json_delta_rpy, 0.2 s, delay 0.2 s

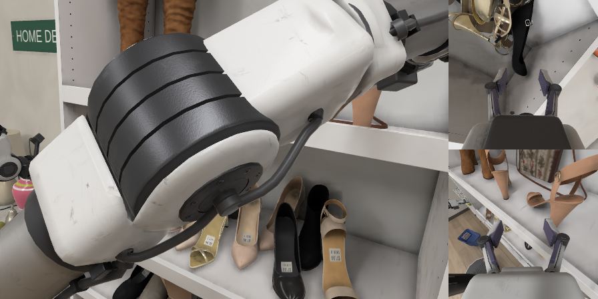R 584 -505 1633, 67 64 -37, 69 -72 1, 77. L 590 220 1304, 95 0 -33, -19 82 -54, 61. Camera 43 -607 1630, 84 49 -24, 52 -85 7

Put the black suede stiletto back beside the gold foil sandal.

{"done": true}
